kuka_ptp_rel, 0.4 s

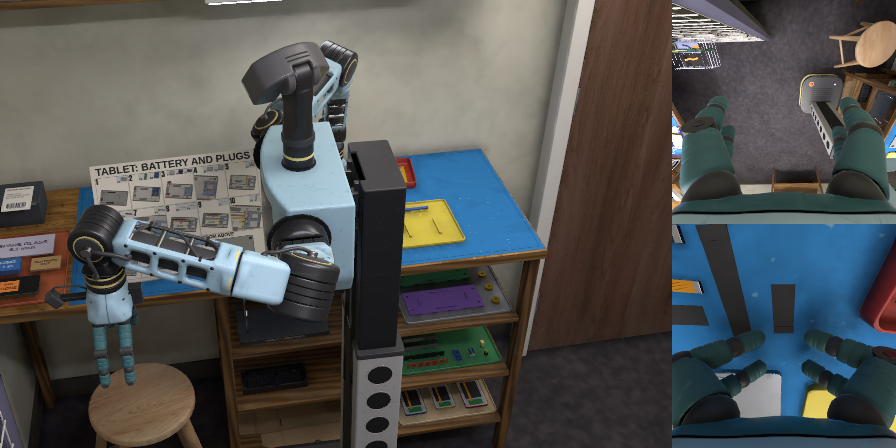R joints 61 133 -143 90 -37 27 -93, -113 -582 856, -1 5 -100, -100 -6 0, 33, tips 19 -24 110, 19 26 111, -19 26 111, -19 -26 111. L joints -1 121 20 96 124 -103 106, 386 409 1290, 0 0 -100, 0 -100 0, 112, tips 19 66 131, 19 -66 131, -19 -66 131, -19 66 131. Torso joints 789. Base. Camera 207 1409 2227, -13 -80 -59, -99 16 1

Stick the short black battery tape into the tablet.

R: GRIP(14.7)
R: SET_thumb({thumb_x 0.0, thumb_y 5.4, thumb_z -0.8})
R: SET_index({index_x 0.0, index_y -6.5, index_z -0.6})
R: SET_middle({middle_x 0.0, middle_y -6.7, middle_z -0.7})
R: SET_ring({ring_x 0.0, ring_y 6.0, ring_z 0.0})
